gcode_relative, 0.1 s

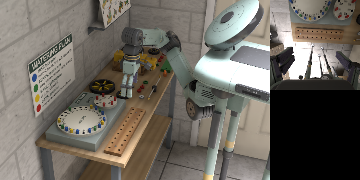R 490 182 258, 1 1 -100, 29 -96 0, 120. Base. Camera -244 1309 1045, 46 -73 -51, -84 -54 2

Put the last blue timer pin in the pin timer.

G91 G1 X-6.1 Y-6.9 Z1.0 A0.0 B0.0 C-0.6 S120.0
